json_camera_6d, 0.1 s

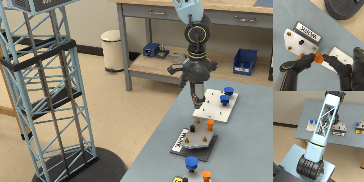R 216 33 1281, 7 83 55, -8 -55 83, 16, tips 0 -20 175, 30 108 171, 0 20 177, -30 99 175. Camera 1709, -8 -85 -52
{"arm": {"position": [0.216, 0.033, 1.281], "rotation": [-0.994, 0.103, -0.030, -0.081, -0.548, 0.833], "gripper": 0.016, "thumb": [0.000, -0.020, 0.175], "index": [0.030, 0.108, 0.171], "middle": [0.000, 0.020, 0.177], "ring": [-0.030, 0.099, 0.175]}}

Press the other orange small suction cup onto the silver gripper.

{"arm": {"position": [0.201, 0.053, 1.249], "rotation": [-0.994, 0.103, -0.027, -0.080, -0.552, 0.830], "gripper": 0.002, "thumb": [0.000, -0.005, 0.169], "index": [0.030, 0.107, 0.171], "middle": [0.000, -0.004, 0.167], "ring": [-0.030, 0.099, 0.175]}}
